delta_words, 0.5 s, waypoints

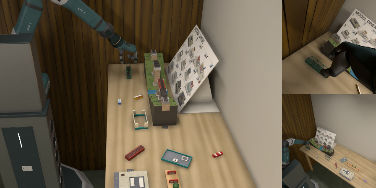R -59 782 1553, -2 98 18, 99 -1 15, 34, tips 15 13 124, 15 80 126, 6 44 74. Base. Camera 867, 0 54 84, 100 -1 0

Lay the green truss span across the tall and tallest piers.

R left 1 down 18 away 4 tipaway 0t500500500i500500500m500500501 B500500500
